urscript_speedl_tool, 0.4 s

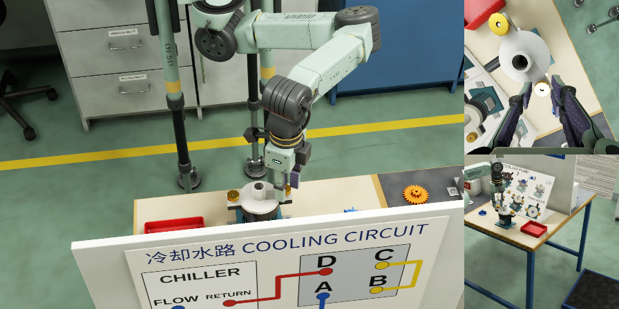R 58 994 821, 0 100 0, 44 0 90, 33. Camera 1115, -4 73 68, 100 5 0

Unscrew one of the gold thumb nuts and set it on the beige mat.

speedl(in_tool([0.002, 0.001, 0.000, 0.00, 0.00, 1.99]), a=5)
rq_move(186)
